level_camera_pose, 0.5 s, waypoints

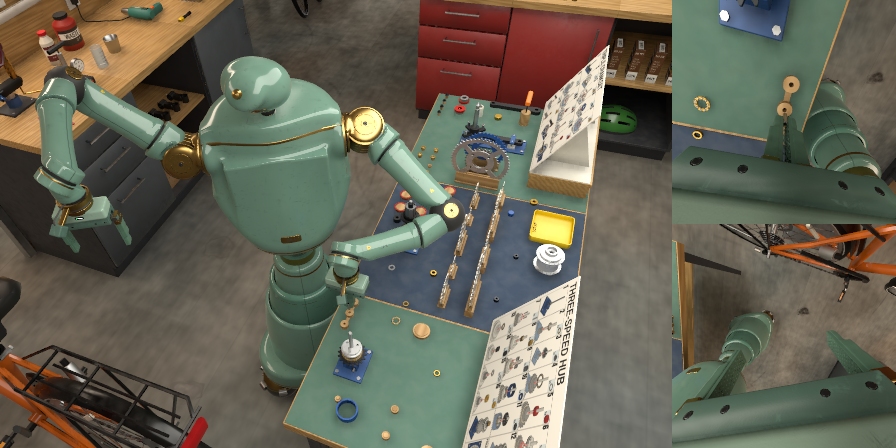R -613 874 790, 0 100 0, -99 0 -13, 110. L -55 1234 840, 0 100 0, -93 0 38, 5. Base. Camera 2143, -6 73 68, 100 8 0
R347719448500600500401500487110 L486809460500600500407500538005 B500500500

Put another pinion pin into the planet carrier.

R347719447 L485773426500600500401500488000
